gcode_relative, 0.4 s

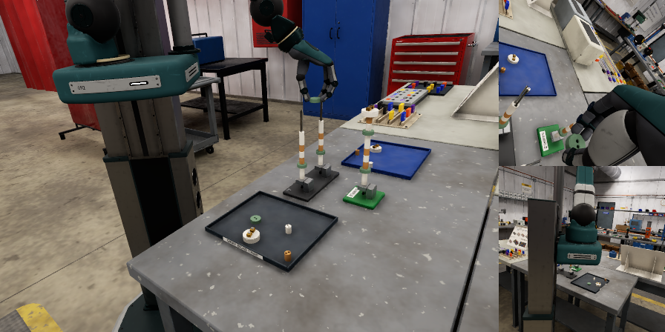R 67 513 286, 3 -1 -100, 0 100 -1, 21, tips 15 27 124, 21 62 125, 5 64 126. Base. Camera 878 368 473, -91 -4 -42, -1 100 -8

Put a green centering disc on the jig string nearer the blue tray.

G91 G1 X-70.9 Y25.0 Z-1.8 A0.0 B-0.2 C7.8 S6.3
